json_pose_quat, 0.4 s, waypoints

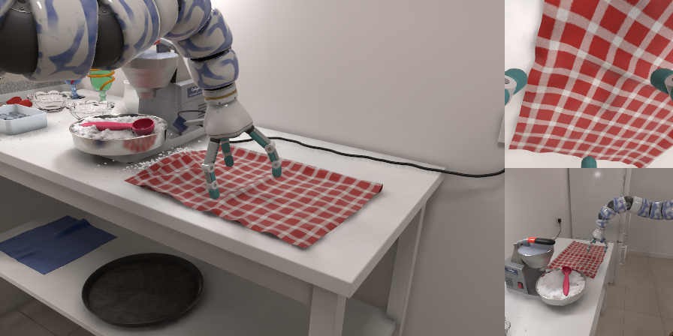R 546 -420 71, 21 -14 -97, 97 -11 22, 125, tips 0 -70 147, 61 35 146, -61 35 147. Camera -137 -893 406, 78 51 -36, 56 -83 3
{"arm": {"position": [0.546, -0.420, 0.071], "rotation": [0.121, 0.743, 0.657, 0.031], "gripper": 0.125, "thumb": [0.000, -0.070, 0.147], "index": [0.061, 0.035, 0.146], "middle": [-0.061, 0.035, 0.147]}}

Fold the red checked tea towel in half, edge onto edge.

{"arm": {"position": [0.528, -0.399, 0.088], "rotation": [0.069, 0.758, 0.649, 0.018]}}
